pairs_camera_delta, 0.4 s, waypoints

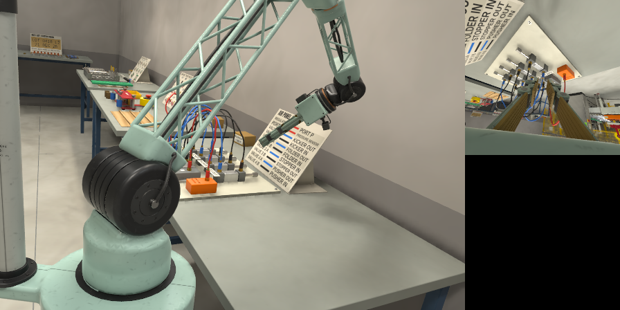R 128 -57 1338, -74 50 45, -39 22 -89, 25. Base. Camera 534, 13 -95 -29

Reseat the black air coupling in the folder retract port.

position x=-4 y=+44 z=+90 rotation rx=+1.2 ry=-6.6 rz=-2.5 | base forward=+0 left=+0 turn_left=+0.0
